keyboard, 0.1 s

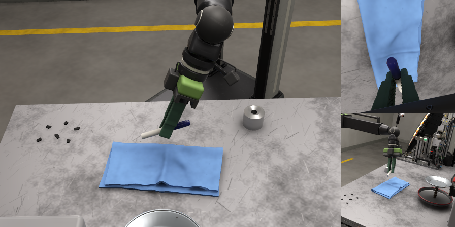R -33 652 652, -40 89 -22, 5 -22 -97, 13. Camera 756, -2 68 73, 100 4 0

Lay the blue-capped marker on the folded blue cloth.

> a9 r6 s4 i2 j3 x2
